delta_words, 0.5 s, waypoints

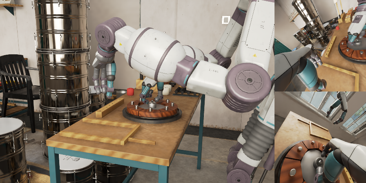R 69 334 1240, -5 100 7, -78 0 -63, 25, tips 24 27 134, 25 90 135, 9 54 93. L -123 225 1004, 0 100 0, 49 0 -87, 57, tips 21 -19 153, 34 -96 155, 9 -97 155. Camera 390, 0 22 98, 100 -1 0

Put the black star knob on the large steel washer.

R up 23 open 1t500500500i500500500m500500500 L right 0 close 1t500501500i500500500m500500500
